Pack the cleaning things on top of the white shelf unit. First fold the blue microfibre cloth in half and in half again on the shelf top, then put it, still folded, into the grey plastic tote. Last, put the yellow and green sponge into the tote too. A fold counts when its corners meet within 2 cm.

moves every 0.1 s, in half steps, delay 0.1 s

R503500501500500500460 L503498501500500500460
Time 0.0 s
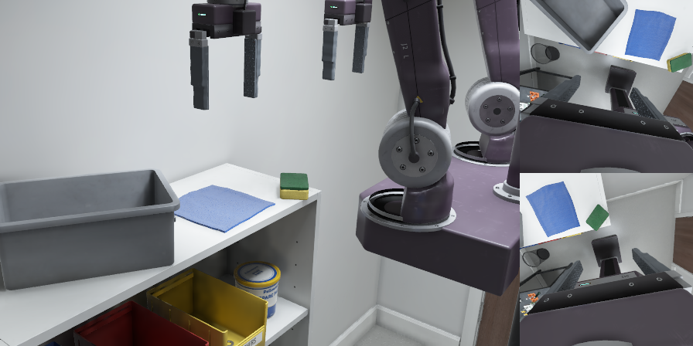C520 R545555550500600500562500579110e607494534 L488555478500600500562500579110e549494461

R496508498500492500460 L503508505500508500460
R485524495500478500460 L503524512500520500460
R473542491500460500460 L500544523500536500460
R463558490500446500460 L499558532500550500460
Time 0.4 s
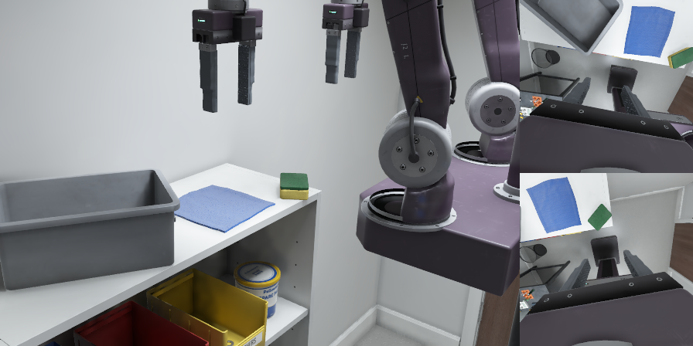C520 R542560549501600500549499587066e604495535 L489560481501600500572500570038e549494462

R459568488500438500462 L497566537500558500490
R459570488498436501500 L498570539500560500500
R459570488499436503500 L497570537501562502500
R456572490499436503500 L499568536503562501500
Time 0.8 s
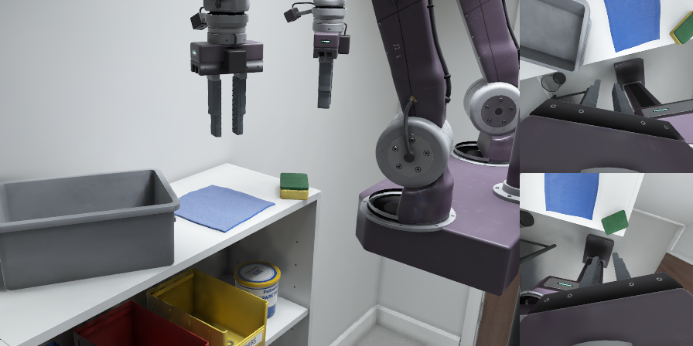C520 R533575546501600500506500600028e595497536 L488575488501600499594500533028e545495464

R456572490499434503500 L501570535503562501500
R455570488499434503500 L502574534501560502500
R455568488501434502500 L502572537501560502500
R455568488501434502500 L501566539501560502500
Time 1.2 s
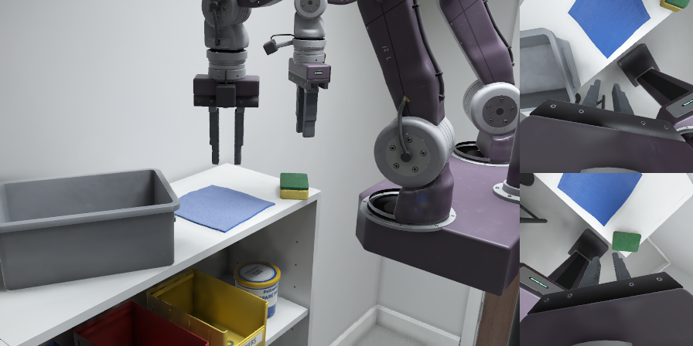C520 R524590544501600500460500592028e584503536 L487590496501600499599499490028e540497469

R455572485499436503500 L501570539503560501500
R452580483499438503500 L499580540503558501500
R453586482499448503500 L500588538501548502500
R460590485499460503500 L501588532500534500500
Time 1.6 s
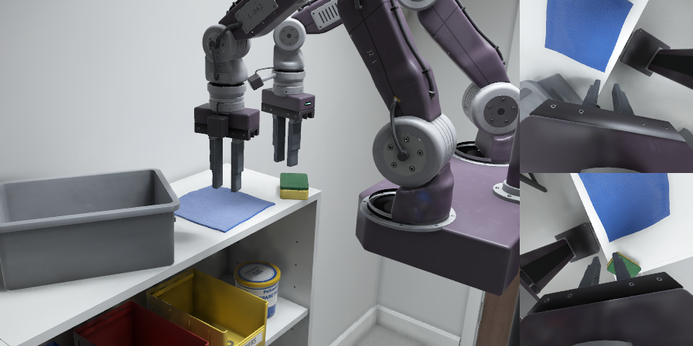C520 R514606540501600500425500566028e571512536 L487607504500600499587499451028e531502476

R470582490499476503500 L502574525501520502500
R480564494 L502554518
R491538496501498502500 L502532511501502502500
R497516499
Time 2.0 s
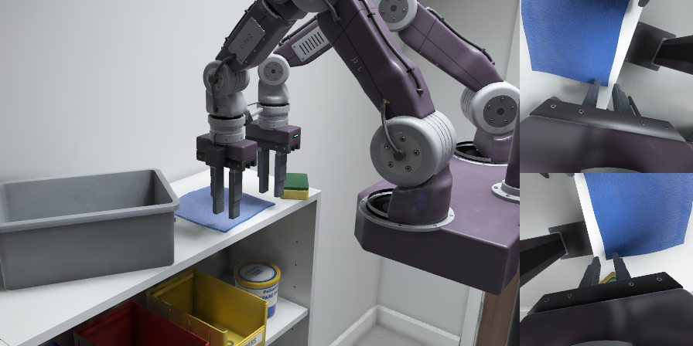C520 R509620539501600500418500558028e563520535 L487619508500600499582499443028e526508482

hold
R503498501499500503500
L503498501
hold
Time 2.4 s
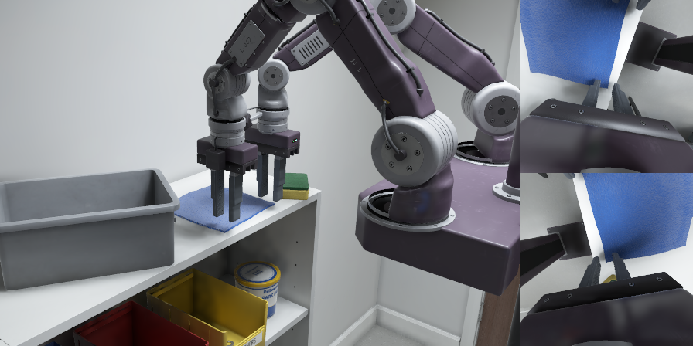C520 R509621539500600500418500557028e563520535 L487620508500600499582500443028e525508482

hold
hold
R504496500 L504496500
hold
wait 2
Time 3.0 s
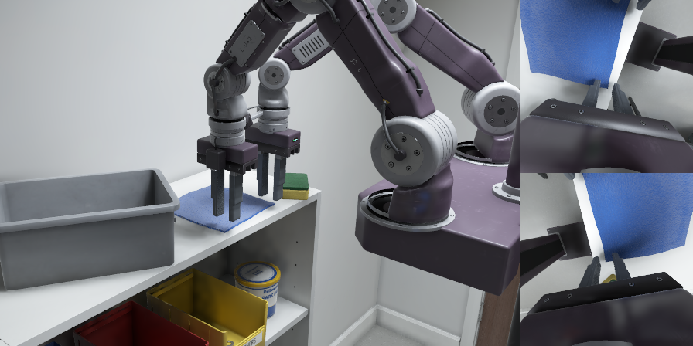C520 R509621539500600500418499558028e564519535 L487619508500600499582500443028e526508482

R503502501 L503502501
R501512502 L500514500
R499522506500498500500 L499528498
R499524506 L496534498
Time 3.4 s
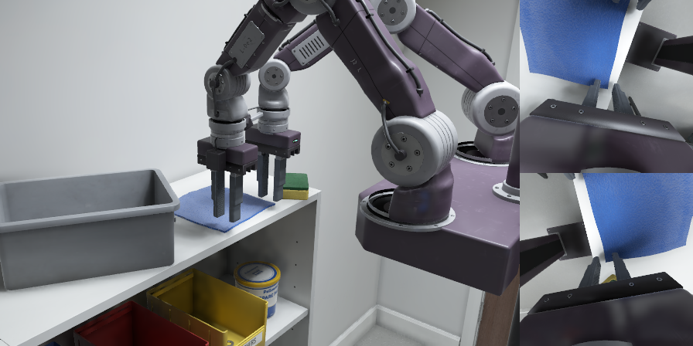C520 R509622539500600500418500557028e563521536 L487621508500600499582499443028e524509483

R499520506 L498530497
R501512502500500500500 L499518498
R503504501 L503506498501498502500
hold
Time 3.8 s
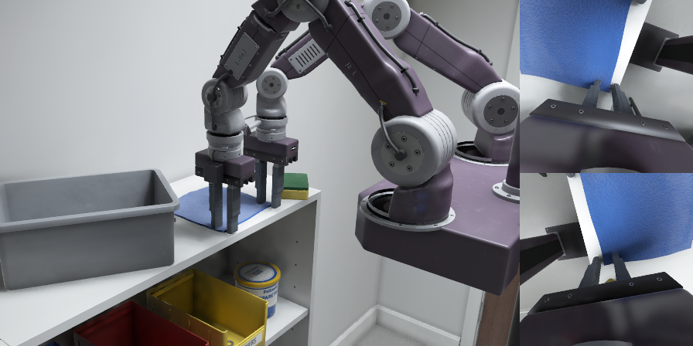C520 R508626540500600500418500557029e561523536 L486626508500600500582500443028e522511484

hold
hold
R503502501499500498496 L502504499499500498496
hold
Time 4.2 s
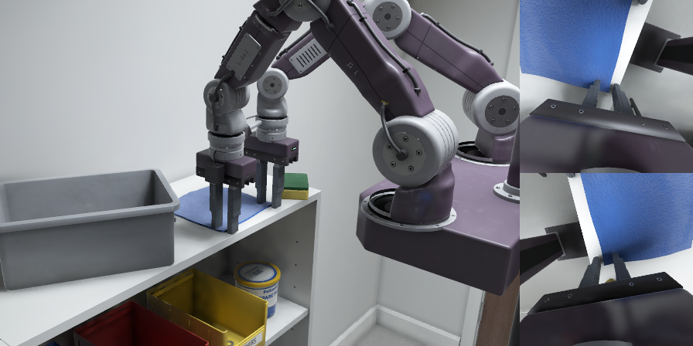C520 R508626540500600500418500557028e561523536 L486626508499600501583501444025e522511484

L502504499499500498496
R503504501500500500496
L505502497499500498496
R504502500501500497496
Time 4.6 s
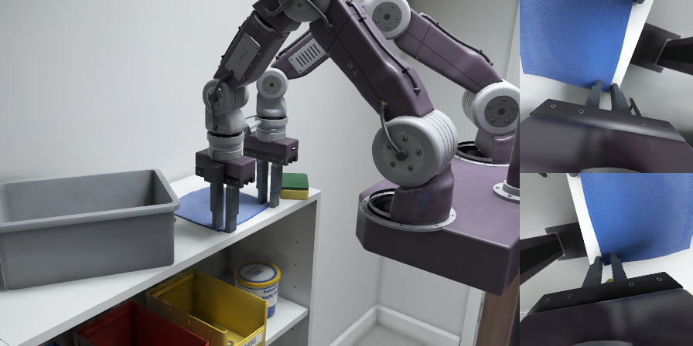C520 R508626540499600500417499556020e561523536 L486626508499600501583501444018e522511484

R504504500 L503504498499500498496
R504504500499500498496
L503502498499500498496
R504504500500500500497
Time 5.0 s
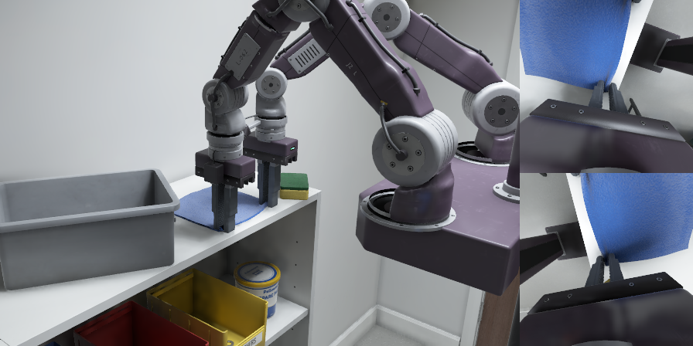C520 R508626540500600500417500556013e561523536 L486626508500600501583501444011e522511484

L505502497499500498497
R506504499499500498497 L505504497
L503504498499500498497
R504504500499502498497 L503502498
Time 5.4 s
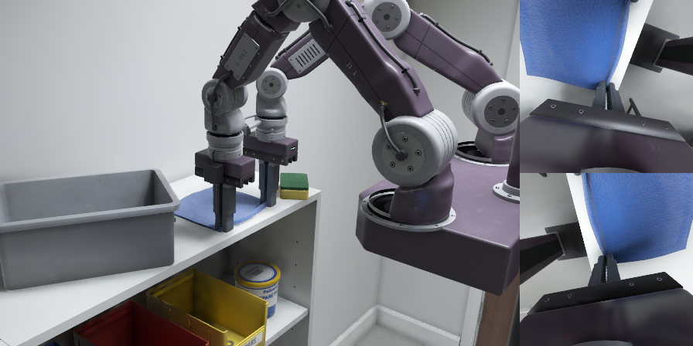C520 R508626540500600500417500556006e561523536 L486626508500600500583500444004e522511484

hold
R504504500502500499500
hold
L503504498498500501506
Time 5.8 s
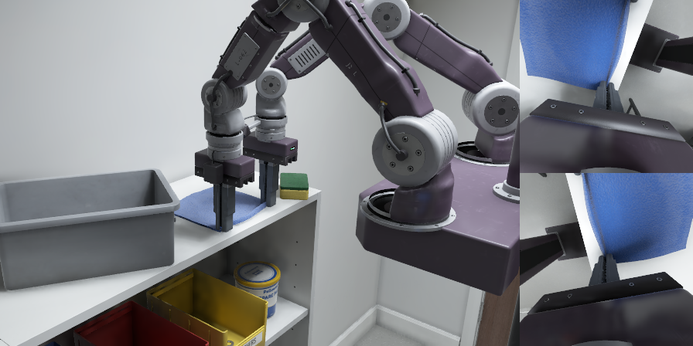C520 R508626540500600501418500557004e561523536 L486626508500600500583500444004e522511484

R504504500499500498506
hold
hold
R504504500500500500500
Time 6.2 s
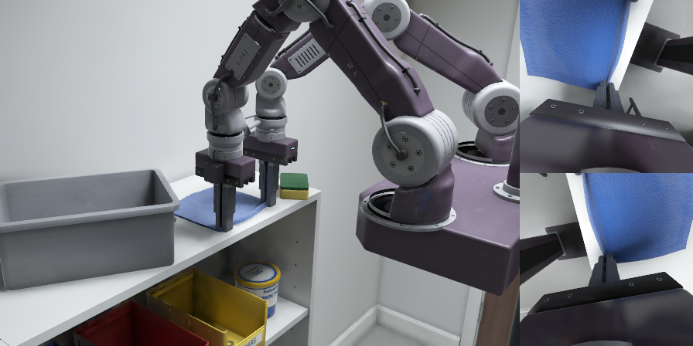C520 R508626540500600500418500557005e561523536 L486626508499600500583500444005e522511484

hold
hold
R499482503500500500500 L497480502499500498500
R488458507501502502500 L488456507
